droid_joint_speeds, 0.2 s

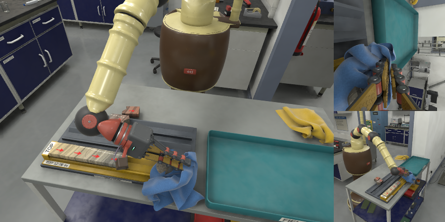R joints 18 68 24 40 60 84 135, 767 15 83, 1 90 -44, 1 44 90, 3. Torso joints 271. Base. Camera 1110 5 583, -74 -9 -67, -15 99 3

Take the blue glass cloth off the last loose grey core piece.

[-0.02, 0.00, 0.01, 0.01, 0.01, -0.02, -0.01, 1.00, 0.000, 0.000, 0.000, 0.00]
